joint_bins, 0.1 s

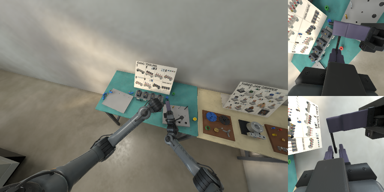R joints 23 13 -67 52 56 32 -54, 601 -74 1115, 83 39 40, -46 10 88, 22. L joints 22 0 -35 88 -6 -80 -28, 569 -8 1100, 46 -10 -88, -84 -37 -40, 6. Torso joints 677. Base. Head 15 60. Camera 225 17 1794, 49 13 -86, 26 -97 0

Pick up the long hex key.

128 128 128 128 128 128 128 8 128 128 128 128 128 128 128 1 128 128 128 128 128 128
